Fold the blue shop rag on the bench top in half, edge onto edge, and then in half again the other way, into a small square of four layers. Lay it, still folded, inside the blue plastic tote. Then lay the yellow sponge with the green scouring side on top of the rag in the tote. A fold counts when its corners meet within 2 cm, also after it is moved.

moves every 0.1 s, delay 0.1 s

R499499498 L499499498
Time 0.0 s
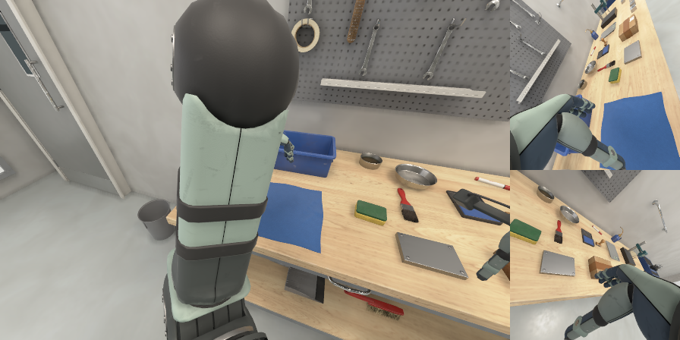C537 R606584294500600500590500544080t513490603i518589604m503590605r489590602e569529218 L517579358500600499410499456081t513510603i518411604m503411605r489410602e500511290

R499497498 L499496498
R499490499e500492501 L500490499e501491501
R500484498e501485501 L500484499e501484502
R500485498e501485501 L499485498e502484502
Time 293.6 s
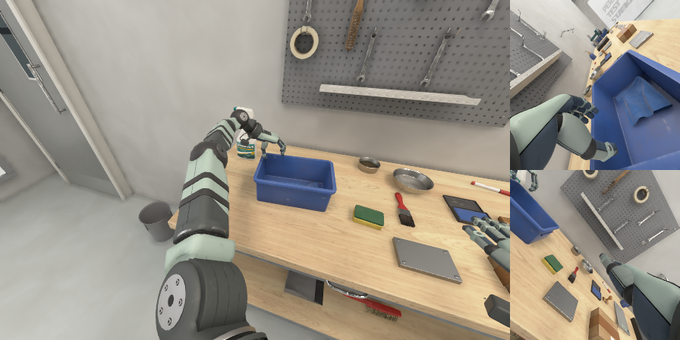C537 R603590294514594531539466585025t546587563i523621581m504628586r485623580e595544189 L520612420522598501403522491056t512495604i518427605m504426605r489426602e474571350

hold
L500499497500500500500
hold
hold
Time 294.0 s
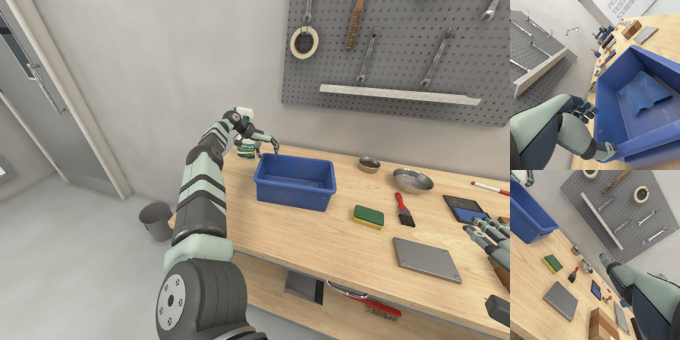C537 R603590294514594531539466585025t546587563i523621581m504628586r485623580e595544189 L516612422524597503404524488056t512495604i518427605m504426605r489426602e471573350

hold
L498499497
L498498497
L498498497
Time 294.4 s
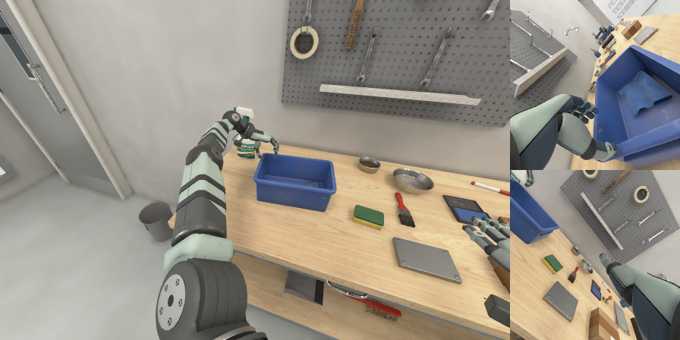C537 R603590294514594531539466585025t546587563i523621581m504628586r485623580e595544189 L516612422524597503404524488056t512495604i518427605m504426605r489426602e471573350

hold
hold
L506499496500494501500e505498500
L513499493499488502500e511491500
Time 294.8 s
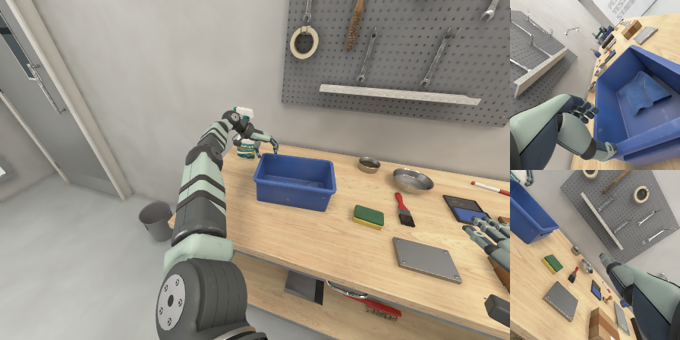C537 R603590294514594531539466585025t546587563i523621581m504628586r485623580e595544189 L515612422524597503404524487056t512495604i518427605m504426605r489426602e471573350

L516500489498488502500
L514499487497490501500
L512499488496490501500
L511498490497488501500
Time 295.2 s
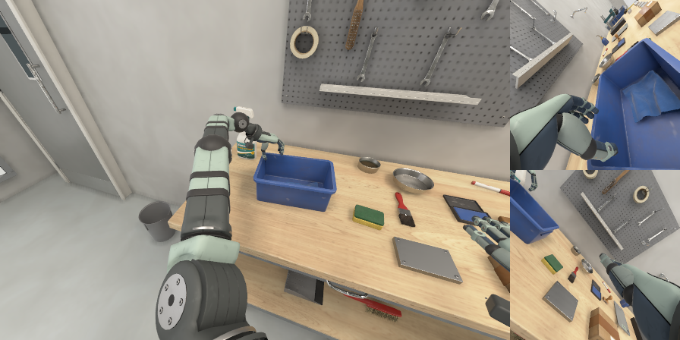C537 R603590294514594531539466585025t546587563i523621581m504628586r485623580e595544189 L522612419520598503407520470056t512495604i518427605m504426605r489426602e478566350

L512497490498486502500
L514498490498484503500e536465483
L515501490497483503500e534473482
L514503490496484503500
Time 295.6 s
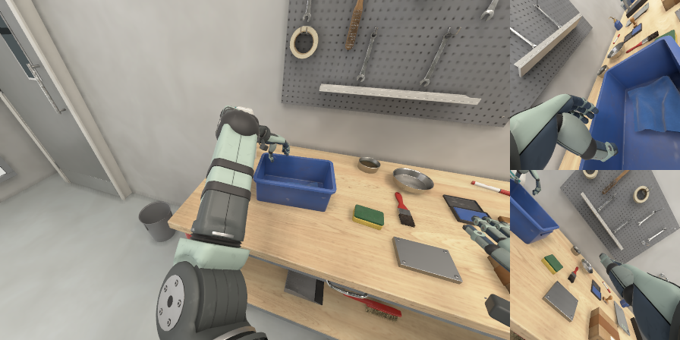C537 R603590294514594531539466585025t546587563i523621581m504628586r485623580e595544189 L528612415516599503415515449056t512495604i518427605m504426605r489426602e493549344

L513505491497484503500
L514508490497484503500
L515512489496484502500
L514518489496484501500
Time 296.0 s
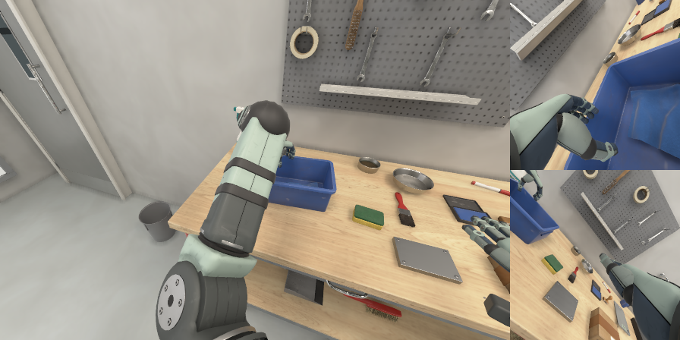C537 R603590294514594531539466585025t546587563i523621581m504628586r485623580e595544190 L534615412511599501430509429056t512495604i518427605m504426605r489426602e508542336

L513524489497484501500
L511527490497485501500
L510528491497485500500
L508523493497488500500
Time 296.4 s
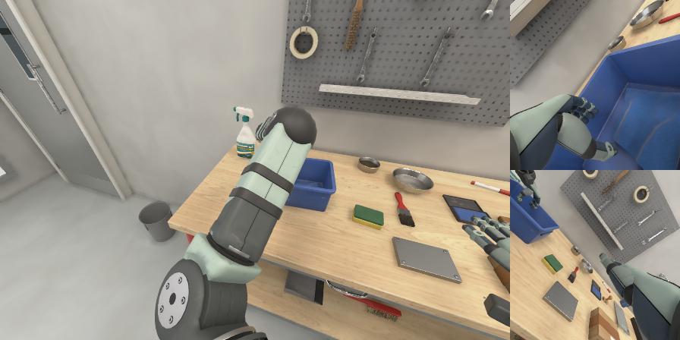C537 R603590294514594531539466585025t546587563i523621581m504628586r485623580e594544190 L540626408510599498449504414056t512495604i518427605m504426605r489426602e518543331

L504510495
L500501498500499500500
hold
hold
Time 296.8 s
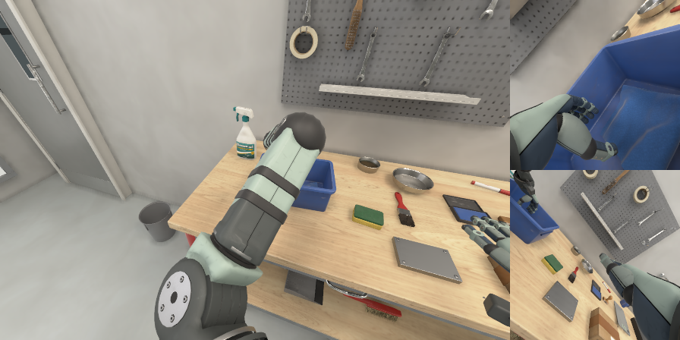C537 R603590294514594531539466585025t546587563i523621581m504628586r485623580e594544190 L541631407510599497456502410056t512495604i518427605m504426605r489426602e522545330

hold
hold
L501499499
hold
